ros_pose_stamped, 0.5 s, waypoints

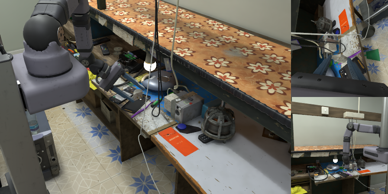R 454 143 99, 64 -42 -64, -59 25 -77, 65. Camera -134 -799 787, 47 70 -54, 83 -56 0
pose: {position: {x: 0.4538, y: 0.1433, z: 0.0988}, orientation: {x: -0.477, y: 0.768, z: -0.387, w: 0.179}}
gripper: {position: 0.0649}

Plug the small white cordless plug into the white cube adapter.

pose: {position: {x: 0.5693, y: 0.1429, z: 0.0675}, orientation: {x: -0.544, y: 0.695, z: -0.463, w: 0.084}}
gripper: {position: 0.0554}
